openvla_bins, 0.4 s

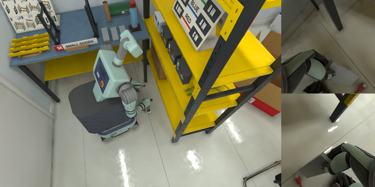R 87 196 1784, -9 13 99, 42 90 -8, 8, tips 14 29 104, 18 49 105, 4 50 105. L -25 -20 1911, 19 75 63, 35 55 -76, 8, tips 13 -28 104, 17 -49 105, 3 -49 105. Base. Camera 1829, -5 -50 -86

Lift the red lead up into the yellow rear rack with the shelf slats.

127 133 137 130 127 128 0 128 128 128 128 128 128 128 128 128 129 137 134 126 130 130 0 128 128 128 128 128 128 128 128 128 128 128 128
